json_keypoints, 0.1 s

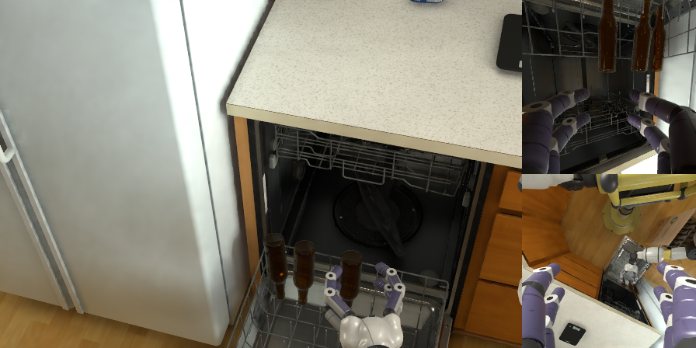R 398 -244 1322, 0 0 -100, 11 99 0, 202, tips 29 -117 235, 29 116 235, -29 116 235, -29 -116 235. L 844 -73 524, 95 -27 -14, 28 96 5, 84, tips 29 55 234, 29 -55 234, -29 -56 235, -29 55 234. Camera -175 481 2261, 63 -19 -75, -35 -94 -5
{"right": {"points": [398.0, -244.2, 1442.2, 386.1, -354.3, 1322.1, 409.9, -133.9, 1322.2], "thumb": [29.5, -116.6, 234.7], "index": [29.5, 116.4, 234.7], "middle": [-29.5, 116.4, 234.7], "ring": [-29.5, -116.4, 234.7]}, "left": {"points": [729.2, -40.7, 540.2, 858.1, -22.9, 526.3, 829.0, -123.2, 521.4], "thumb": [29.5, 55.4, 234.3], "index": [29.5, -54.7, 234.3], "middle": [-29.5, -55.8, 234.5], "ring": [-29.5, 55.3, 234.3]}}

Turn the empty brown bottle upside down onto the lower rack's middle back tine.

{"done": true}
